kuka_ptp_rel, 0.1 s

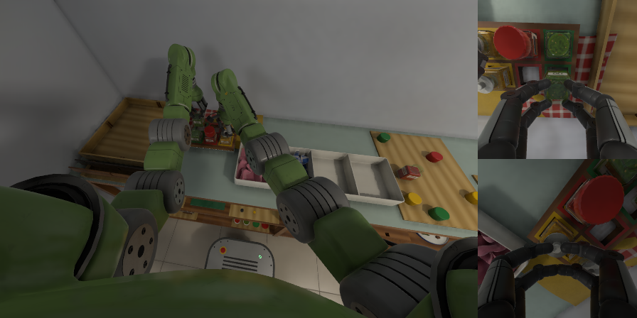R joints -32 65 2 35 136 126 125, 614 142 92, 1 1 -100, 74 68 1, 9, tips 18 -12 130, 18 12 129, -18 6 128, -18 -6 128. L joints 10 49 30 30 126 140 27, 674 305 132, 0 0 -100, -2 100 0, 18, tips 19 17 146, 18 -18 146, -18 -16 146, -18 16 146. Torso joints 678. Base. Head 9 57. Camera 104 12 671, 53 8 -84, 15 -99 0

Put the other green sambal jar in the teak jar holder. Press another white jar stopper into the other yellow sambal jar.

R: PTP_REL {A1 -0.01, A2 -0.33, A3 0.45, A4 0.30, A5 -0.39, A6 0.65, A7 -0.39}
R: GRIP(5.8)
R: SET_thumb({thumb_x 0.0, thumb_y -2.5, thumb_z 0.4})
R: SET_index({index_x 0.0, index_y 3.6, index_z 1.9})
R: SET_middle({middle_x 0.0, middle_y 2.1, middle_z 1.0})
R: SET_ring({ring_x 0.0, ring_y -2.0, ring_z 0.5})
L: PTP_REL {A1 -0.03, A2 -0.14, A3 0.09, A4 0.07, A5 -0.02, A6 0.01, A7 0.02}
L: GRIP(3.7)
